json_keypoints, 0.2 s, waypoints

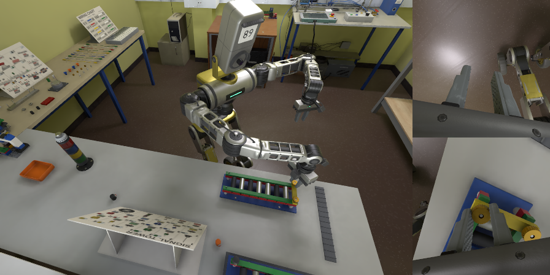R 548 6 869, 0 0 -100, 99 -17 0, 24. L 321 300 927, 0 0 -100, -41 -91 0, 30. Base. Camera 697 -543 1665, -57 35 -74, 56 83 -4
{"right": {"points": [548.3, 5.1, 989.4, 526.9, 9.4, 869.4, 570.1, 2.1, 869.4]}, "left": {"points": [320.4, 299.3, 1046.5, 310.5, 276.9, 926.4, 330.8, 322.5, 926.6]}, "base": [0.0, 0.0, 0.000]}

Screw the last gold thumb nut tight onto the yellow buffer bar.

{"right": {"points": [548.0, 5.3, 989.5, 540.5, 11.9, 869.5, 556.1, -0.6, 869.5]}, "left": {"points": [320.4, 299.4, 1046.5, 310.4, 277.0, 926.4, 330.8, 322.6, 926.6]}}
